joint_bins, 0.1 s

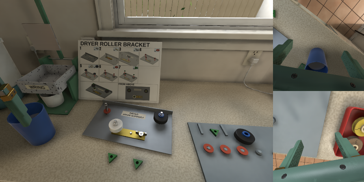R joints 94 123 -83 88 -125 114 -73, 155 -709 986, 0 -1 -100, 1 -100 1, 72. L joints 130 47 -94 113 159 -123 110, 416 201 1125, 0 0 -100, 0 100 0, 110. Torso joints 281. Base. Head -18 36. Camera 172 -27 1332, 77 -25 -59, -31 -95 0

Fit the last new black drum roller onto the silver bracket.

127 128 129 140 130 127 127 166 128 128 128 128 128 128 128 255 128 128 128 128 128 128
